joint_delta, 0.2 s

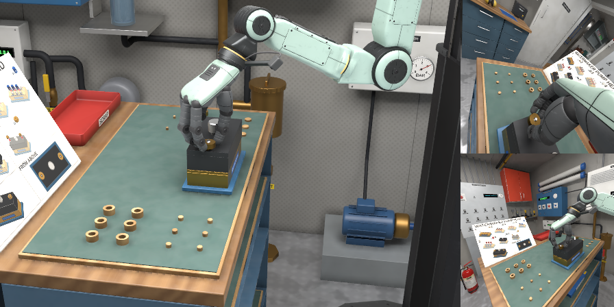R joints -10 0 117 9 -80 -13, 540 135 130, 2 1 -100, 91 42 2, 24, tips 19 31 149, 31 74 150, 8 74 150, -13 48 80. Torso joints 820. Base. Camera 672 1443 720, -12 -90 -43, -99 13 1

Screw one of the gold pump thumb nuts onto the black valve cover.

R492497503481504527483t503519495i499494497m500494497r500500497 B500500500
